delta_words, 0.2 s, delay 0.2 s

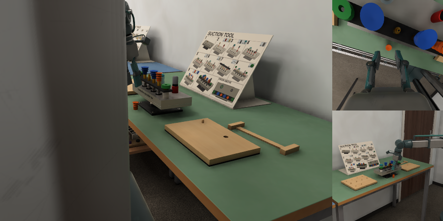R -113 206 932, 17 98 12, 73 -5 -68, 38. Base. Camera 1109, 1 32 95, 100 -2 0

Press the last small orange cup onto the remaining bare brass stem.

R left 1 down 46 near 8 tipaway 4 cw 11 tipright 1 B500500500
